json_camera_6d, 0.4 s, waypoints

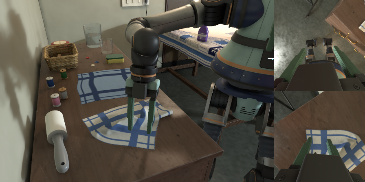R 8 100 535, -5 95 32, -97 -13 23, 42. L 367 -102 457, 1 87 49, -92 -19 35, 80. Camera 398, -1 -87 -50
{"right": {"position": [0.008, 0.100, 0.535], "rotation": [-0.256, 0.293, -0.921, -0.965, -0.131, 0.226], "gripper": 0.042}, "left": {"position": [0.367, -0.102, 0.457], "rotation": [-0.397, 0.456, -0.796, -0.918, -0.192, 0.347], "gripper": 0.080}}

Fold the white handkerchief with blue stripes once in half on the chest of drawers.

{"right": {"position": [0.007, 0.109, 0.536], "rotation": [-0.246, 0.290, -0.925, -0.967, -0.134, 0.215], "gripper": 0.042}, "left": {"position": [0.367, -0.102, 0.457], "rotation": [-0.397, 0.457, -0.796, -0.918, -0.192, 0.347], "gripper": 0.080}}
